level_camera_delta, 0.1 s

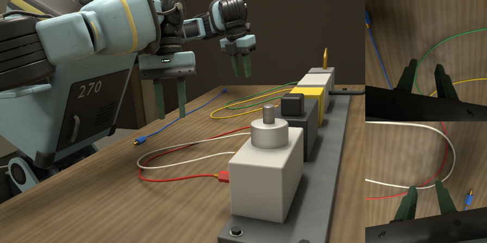R -39 174 691, -1 98 -18, -100 0 8, 32. L 185 172 1134, 14 98 11, 65 -1 -76, 32. Base. Camera 263, -3 27 96, 100 9 0

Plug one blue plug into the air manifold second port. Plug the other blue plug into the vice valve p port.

R468508490501516500500 L481509515501485501500 B500500500
